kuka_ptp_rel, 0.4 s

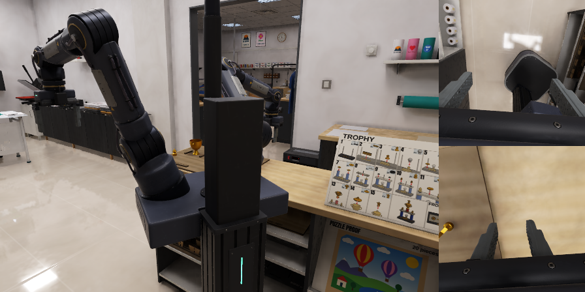R joints -19 52 -97 102 49 67 -22, 337 -481 1025, -1 0 -100, -89 -46 1, 40. L joints 10 -11 -17 100 -21 81 4, 278 440 1184, 0 0 -100, 50 -86 0, 110. Torso joints 591. Base. Camera -768 320 1361, 88 -40 -27, -42 -91 0

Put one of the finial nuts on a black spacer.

R: PTP_REL {A1 -4.90, A2 6.94, A3 5.27, A4 -5.02, A5 3.36, A6 0.63, A7 10.95}
L: PTP_REL {A1 -0.02, A2 -0.09, A3 0.04, A4 -0.11, A5 -0.01, A6 0.19, A7 -0.01}
SET_torso({t1 -1.0})
